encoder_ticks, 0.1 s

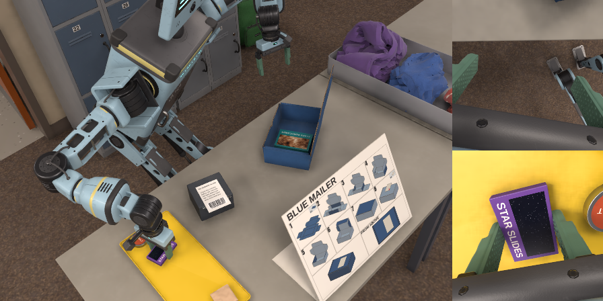R joints 136 107 -114 109 -97 83 -77, 311 -586 17, -1 1 -100, -99 16 1, 55. L joints 151 55 -109 130 -77 78 -147, 412 212 171, 11 -8 -99, -62 -78 0, 110. Torso joints 366. Base. Camera 881 -1135 1188, -33 61 -72, 92 39 -9
3594,3266,749,3292,948,2998,1169,55,3761,2677,810,3522,1171,2935,372,110,366,0,0,2048

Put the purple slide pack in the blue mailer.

3637,3271,822,3309,974,3111,1169,45,3760,2677,809,3522,1170,2935,372,110,367,0,0,2048
